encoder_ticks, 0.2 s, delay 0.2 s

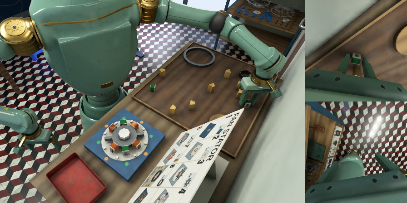R joints 75 83 -122 133 -158 63 -98, 247 -349 664, 0 0 -100, -50 -87 0, 110. L joints 86 59 -70 73 117 -112 25, 568 463 856, 0 -1 -100, -40 -92 1, 38. Torso joints 226. Base. Camera 863 -155 1491, -57 33 -75, 48 88 1
2906,2988,662,3559,252,2766,928,110,3026,2721,1248,2876,3383,771,2336,38,226,0,0,2048

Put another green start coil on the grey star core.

2906,2988,662,3559,252,2766,928,110,3019,2721,1249,2878,3374,781,2332,38,226,0,0,2048
